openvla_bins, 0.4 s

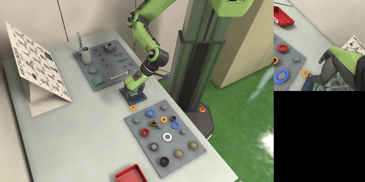R -16 15 1003, -10 53 84, -88 35 -32, 30, tips 15 16 124, 15 77 125, 6 44 74, -10 40 66. Base. Camera 881, 3 -64 -77

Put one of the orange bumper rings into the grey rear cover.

128 128 128 128 128 128 183 128 107 127 128 148 127 128 128 128 128 128 128 128 128 128
